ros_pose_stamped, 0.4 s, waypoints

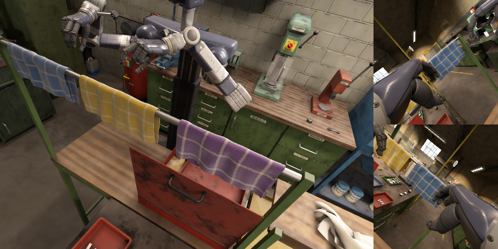R 533 -218 528, 55 17 -82, 77 26 58, 47, tips 15 16 124, 24 78 125, 7 78 125, -10 40 66, -22 39 60. L 525 27 529, 54 -32 -78, -66 41 -63, 45, tips 15 -17 124, 24 -77 126, 6 -77 126, -10 -40 66, -21 -39 60. Base. Camera 1052 449 873, -71 -24 -66, -44 89 15
right_pose: {position: {x: 0.5326, y: -0.2183, z: 0.5282}, orientation: {x: 0.559, y: 0.771, z: 0.243, w: 0.182}}
right_gripper: {position: 0.0473}
right_thumb: {thumb_x: 0.0147, thumb_y: 0.0158, thumb_z: 0.1241}
right_index: {index_x: 0.0235, index_y: 0.0783, index_z: 0.1251}
right_middle: {middle_x: 0.0065, middle_y: 0.0780, middle_z: 0.1253}
right_ring: {ring_x: -0.0100, ring_y: 0.0401, ring_z: 0.0660}
right_little: {little_x: -0.0215, little_y: 0.0390, little_z: 0.0597}
left_pose: {position: {x: 0.5248, y: 0.0271, z: 0.5293}, orientation: {x: -0.460, y: 0.824, z: -0.287, w: 0.166}}
left_gripper: {position: 0.0450}
left_thumb: {thumb_x: 0.0147, thumb_y: -0.0166, thumb_z: 0.1243}
left_index: {index_x: 0.0237, index_y: -0.0767, index_z: 0.1256}
left_middle: {middle_x: 0.0061, middle_y: -0.0766, middle_z: 0.1258}
left_ring: {ring_x: -0.0099, ring_y: -0.0400, ring_z: 0.0660}
left_little: {little_x: -0.0213, little_y: -0.0388, little_z: 0.0597}
base: {forward: 0.0000, left: 0.0000, turn_left: 0.000}

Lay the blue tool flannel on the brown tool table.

right_pose: {position: {x: 0.5670, y: -0.2252, z: 0.6024}, orientation: {x: 0.611, y: 0.708, z: 0.268, w: 0.232}}
right_gripper: {position: 0.0470}
right_thumb: {thumb_x: 0.0148, thumb_y: 0.0148, thumb_z: 0.1241}
right_index: {index_x: 0.0237, index_y: 0.0779, index_z: 0.1249}
right_middle: {middle_x: 0.0065, middle_y: 0.0790, middle_z: 0.1253}
right_ring: {ring_x: -0.0103, ring_y: 0.0402, ring_z: 0.0662}
right_little: {little_x: -0.0213, little_y: 0.0391, little_z: 0.0597}
left_pose: {position: {x: 0.5696, y: -0.0141, z: 0.6048}, orientation: {x: -0.514, y: 0.775, z: -0.306, w: 0.203}}
left_gripper: {position: 0.0458}
left_thumb: {thumb_x: 0.0148, thumb_y: -0.0156, thumb_z: 0.1243}
left_index: {index_x: 0.0237, index_y: -0.0784, index_z: 0.1256}
left_middle: {middle_x: 0.0061, middle_y: -0.0783, middle_z: 0.1259}
left_ring: {ring_x: -0.0099, ring_y: -0.0399, ring_z: 0.0660}
left_little: {little_x: -0.0208, little_y: -0.0389, little_z: 0.0592}
base: {forward: -0.0001, left: 0.0001, turn_left: 0.000}
